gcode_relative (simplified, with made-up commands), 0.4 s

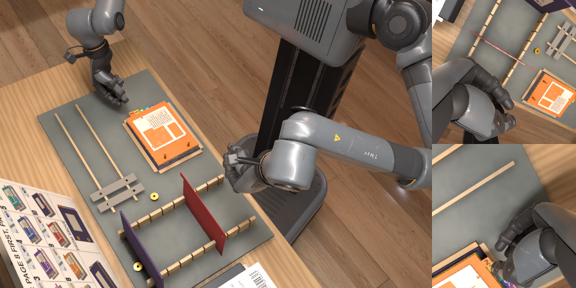R 382 -307 63, -5 84 -55, 2 -54 -84, 14, tips 16 31 124, 25 62 124, 6 62 125, -13 40 67. L 432 85 257, -50 -79 -36, -34 -20 92, 5, tips 17 -36 124, 24 -58 124, 6 -58 124, -14 -58 121. Camera 903 357 1091, -47 -31 -83, -63 77 6

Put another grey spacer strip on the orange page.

T1 G91 G1 X-0.6 Y-5.1 Z5.3 A0.0 B0.0 C0.0 S13.6
